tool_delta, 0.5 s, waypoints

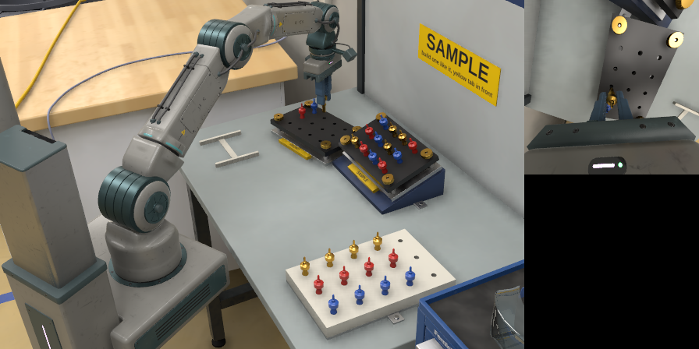R 99 877 1673, 0 100 -1, -60 -1 -80, 18. Base. Camera 1782, -4 55 83, 100 7 0

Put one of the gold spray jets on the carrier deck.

R501500522500500500482
